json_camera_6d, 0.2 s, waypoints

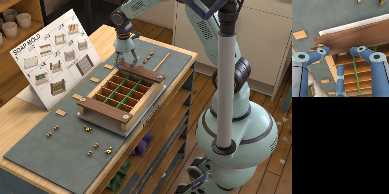R -97 -151 1755, 0 74 67, 30 64 -71, 49, tips 0 -34 147, 28 16 146, -27 16 147. Base. Camera 1168, 1 -75 -66
{"arm": {"position": [-0.097, -0.151, 1.755], "rotation": [0.953, -0.200, 0.229, 0.304, 0.637, -0.709], "gripper": 0.049, "thumb": [0.000, -0.034, 0.147], "index": [0.028, 0.016, 0.146], "middle": [-0.027, 0.016, 0.147]}, "base": [0.000, 0.000, 0.000]}

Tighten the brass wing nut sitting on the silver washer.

{"arm": {"position": [-0.114, -0.146, 1.749], "rotation": [0.952, -0.205, 0.226, 0.305, 0.632, -0.712], "gripper": 0.046, "thumb": [0.000, -0.030, 0.146], "index": [0.028, 0.016, 0.146], "middle": [-0.027, 0.016, 0.146]}, "base": [0.000, 0.000, 0.000]}
